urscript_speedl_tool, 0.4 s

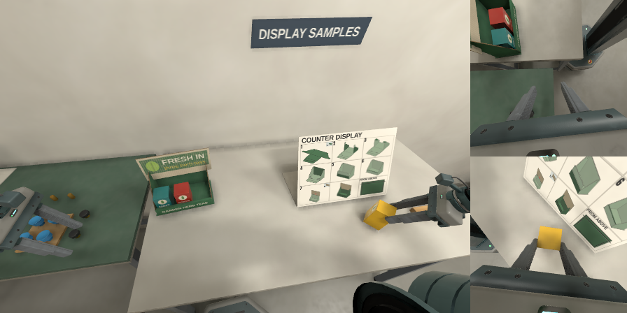R 562 586 304, -32 91 27, 65 0 76, 57. L -454 500 185, 25 97 7, 24 0 -97, 65. Base. Head -11 45. Camera 682, 0 70 71, 100 0 0

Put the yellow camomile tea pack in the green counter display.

speedl(in_tool([0.146, -0.050, -0.116, -0.05, 0.00, 0.10]), a=5) # right
rq_move(146) # right
speedl(in_tool([0.000, 0.000, 0.000, 0.00, 0.00, 0.00]), a=5) # left
rq_move(126) # left
set_base([0.000, 0.000, 0.000])
set_head([0.00, 0.00])
